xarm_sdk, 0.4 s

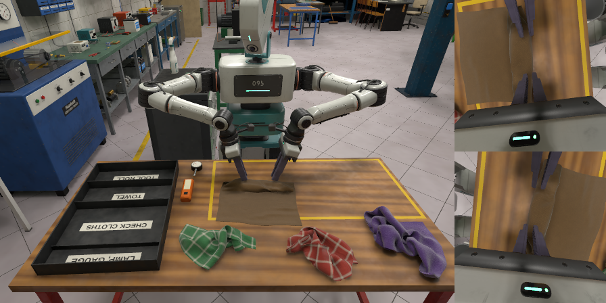R 409 -68 861, -1 29 -96, 100 0 -1, 14. L 414 56 862, 0 -29 -96, -100 0 0, 12. Base. Camera 1299 -106 1535, -85 -2 -53, -1 100 -2
right.set_servo_cartesian([409.2, -68.1, 861.1, -179.4, -16.7, 90.0])
right.set_gripper_position(94)
left.set_servo_cartesian([414.3, 56.0, 862.0, -180.0, -16.8, -89.8])
left.set_gripper_position(81)
base.move(0.0, 0.0, 0.0)

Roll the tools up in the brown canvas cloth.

right.set_servo_cartesian([423.2, -75.2, 875.4, -180.9, -14.6, 96.8])
right.set_gripper_position(80)
left.set_servo_cartesian([428.0, 64.2, 877.8, -178.4, -14.1, -99.2])
left.set_gripper_position(86)
base.move(-0.1, 0.0, 0.0)
